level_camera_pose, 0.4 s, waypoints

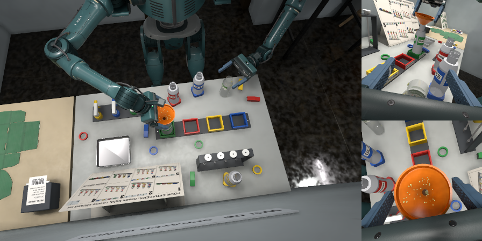R -82 802 318, 49 87 7, 13 0 -99, 104. L 204 855 517, -83 14 -55, -55 0 83, 92. Base. Camera 1021, -1 94 34, 100 1 0
R480701330549587507513500401104 L551714379417514445445500583092 B500500500

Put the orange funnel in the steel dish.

R480701330549587507513500401098 L551714379417514446445500583092
